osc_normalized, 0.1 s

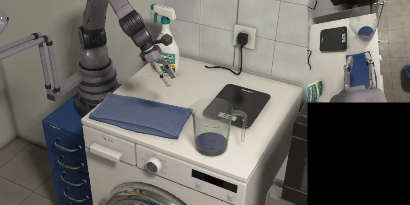R 501 -266 204, 52 16 -84, 20 -98 -6, 32. Camera 1103 -1328 939, -44 70 -56, 86 51 -3

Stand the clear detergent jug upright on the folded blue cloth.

[0.123, 0.028, -0.002, -0.004, -0.056, 0.065, 0.30]
